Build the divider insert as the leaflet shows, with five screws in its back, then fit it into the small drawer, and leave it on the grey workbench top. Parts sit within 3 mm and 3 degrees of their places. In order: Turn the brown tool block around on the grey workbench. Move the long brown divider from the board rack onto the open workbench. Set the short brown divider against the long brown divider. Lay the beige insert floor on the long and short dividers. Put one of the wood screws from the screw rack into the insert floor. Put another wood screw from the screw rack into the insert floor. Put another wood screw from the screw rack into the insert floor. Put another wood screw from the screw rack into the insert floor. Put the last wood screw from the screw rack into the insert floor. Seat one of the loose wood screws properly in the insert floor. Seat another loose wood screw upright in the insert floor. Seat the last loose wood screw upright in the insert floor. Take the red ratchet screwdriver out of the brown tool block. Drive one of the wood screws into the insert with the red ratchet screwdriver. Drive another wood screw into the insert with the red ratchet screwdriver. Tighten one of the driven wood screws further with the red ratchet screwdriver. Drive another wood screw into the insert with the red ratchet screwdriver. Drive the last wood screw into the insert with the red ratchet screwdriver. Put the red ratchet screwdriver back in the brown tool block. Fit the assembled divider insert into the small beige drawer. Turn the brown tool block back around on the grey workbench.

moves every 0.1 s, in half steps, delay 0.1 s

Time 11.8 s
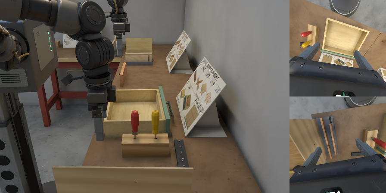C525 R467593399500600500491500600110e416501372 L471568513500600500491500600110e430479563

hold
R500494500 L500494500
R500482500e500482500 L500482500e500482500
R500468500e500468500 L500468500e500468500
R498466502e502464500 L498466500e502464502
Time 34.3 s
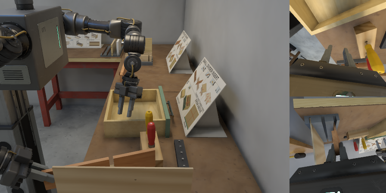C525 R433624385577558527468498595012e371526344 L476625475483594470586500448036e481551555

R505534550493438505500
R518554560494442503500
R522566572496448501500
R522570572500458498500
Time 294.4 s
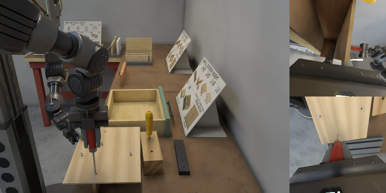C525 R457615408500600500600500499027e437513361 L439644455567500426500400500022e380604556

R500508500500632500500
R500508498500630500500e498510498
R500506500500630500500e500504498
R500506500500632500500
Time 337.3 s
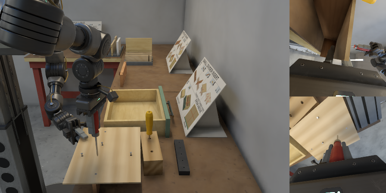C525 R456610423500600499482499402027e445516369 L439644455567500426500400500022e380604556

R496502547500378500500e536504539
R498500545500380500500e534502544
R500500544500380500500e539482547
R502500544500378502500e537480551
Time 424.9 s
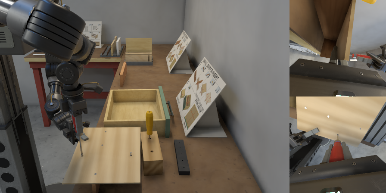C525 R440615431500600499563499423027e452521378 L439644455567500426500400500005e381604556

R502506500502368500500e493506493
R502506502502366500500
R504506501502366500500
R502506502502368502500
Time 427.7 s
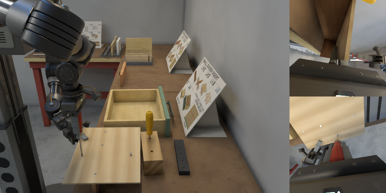C525 R440616431500600499486500401027e452521378 L439644455567500426500400500005e381604556

R502512502502632500500e500502500
R502510502502632500500
R502512502502634500500
R502512502502632500500
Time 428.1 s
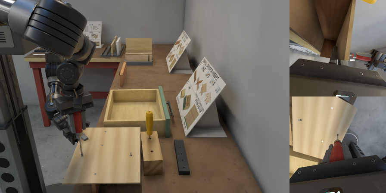C525 R440616432500600499414500450027e453520379 L439644455567500426500400500005e381604556

R502512500502630500500e498502500
R502512500502632500500
R502512500502630500500
R502512500502630500500
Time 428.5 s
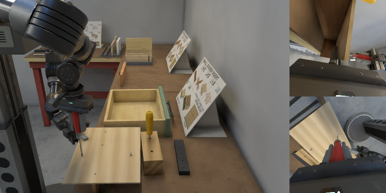C525 R440616432500600499406501535027e454519379 L439644455567500426500400500005e381604556

R500512500502634500500
R500512500502618500500e497506494
R500512500502532502500e495506497
R500510500502440502500e495506491
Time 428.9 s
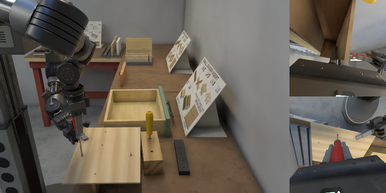C525 R440616432501600499461501592027e454520380 L439644455567500426500400500005e381604556

R498510500502384502500e493510493
R498510500502368502500e493512495
R498510500502368502500e494510497
R498510500500366502500
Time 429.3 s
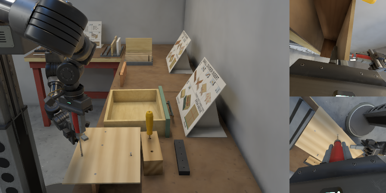C525 R440616432500600499409501542027e454520379 L439644455567500426500400500005e381604556

R498510500500366502500
R500510500500368502500
R500510498502368502500e491510495
R498510498502366500500e494508497
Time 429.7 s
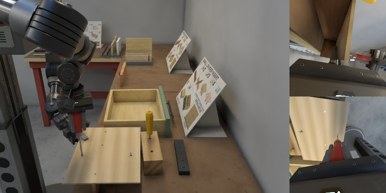C525 R440616432500600499411499455027e453521379 L439644455567500426500400500005e381604556

R498510498502368500500
R500510498500366500500
R502510498500368502500
R502510498500366502500e493512493
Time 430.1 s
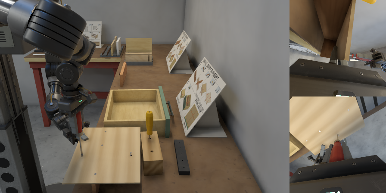C525 R440616432500600499480499402027e453521378 L439644455567500426500400500005e381604556

R502510498502368500500e491508493
R502510498502368500500e493506495
R502510500502366500500
R502510500500366500500
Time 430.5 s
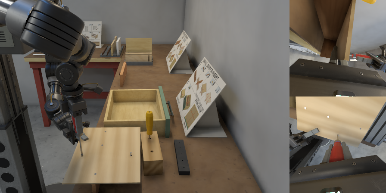C525 R440616431500600500563499423027e452521378 L439644455567500426500400500005e381604556

R502510500500368500500
R502512500502368500500e493508493
R504510499502368502500
R504510499502366502500
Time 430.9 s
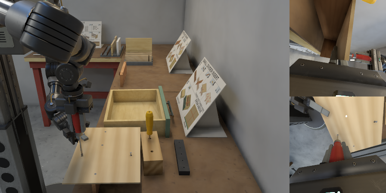C525 R440616431501600500600499501027e452522377 L439644455567500426500400500005e381604556

R504512499502366500500
R502512502502366500500
R503512504500368500500e502510502
R503514504500384500500e503508504
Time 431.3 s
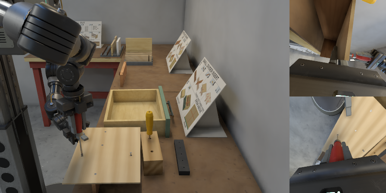C525 R440616431500600500562500579027e451523376 L439644455567500426500400500005e381604556

R503514504502466500500e498508500
R500514502502560500500e495512495
R500514500502614500500e495510495
R500514500504628499500e491508493
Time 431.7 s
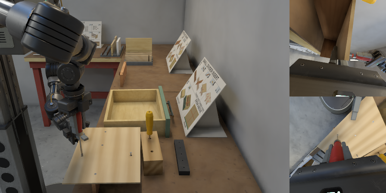C525 R440616432500600499557501582027e452523378 L439644456567500426500400500005e381604556

R498514500504632499500e491508493
R498514498502632500500e493510495
R498514498502630500500e495508495
R498514498502632500500
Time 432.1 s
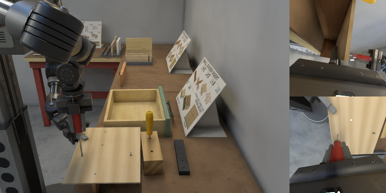C525 R440616431500600499600500508027e452522377 L439644455567500426500400500005e381604556

R498514500502632500500
R498514500502630500500
R498514500502630500500e498508502
R500514500502632500500e500504502
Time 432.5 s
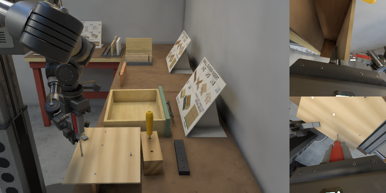C525 R440616431501600500568499427027e452522377 L439644455567500426500400500005e381604556

R500514502502630502500e501504504
R500514502502632502500e500506500
R500514502500630502500
R500514502502630502500
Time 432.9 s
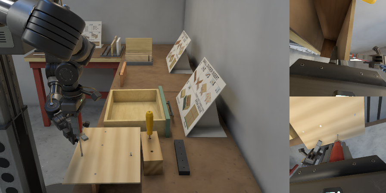C525 R440616431501600500485500401027e452521378 L439644455567500426500400500005e381604556

R500514502502630500500
R502514502502632500500e498508502
R502514502502634502500e500502502
R504514501502632502500
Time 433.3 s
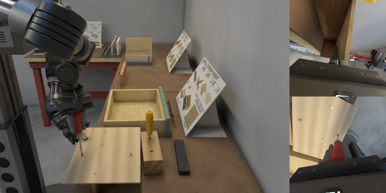C525 R440616432501600499414500449027e453521379 L439644455567500426500400500005e381604556

R502516502502630500500
R502516502502630500500
R502516500502632500500e495510493
R502516500504634499500e493506495
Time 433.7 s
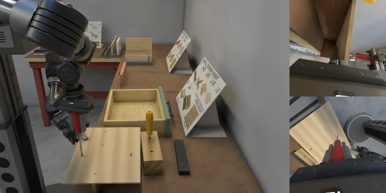C525 R440616432500600499406501535027e454521380 L439644455567500426500400500005e381604556

R502516500504632499500
R502516500504626499500
R502516502502584502500
hold
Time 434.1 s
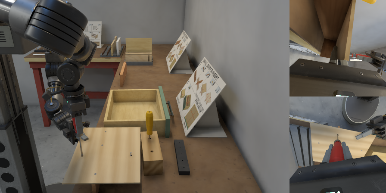C525 R440616432500600499465501594027e454520379 L439644455567500426500400500005e381604556

hold
R500516500504502499500
hold
hold
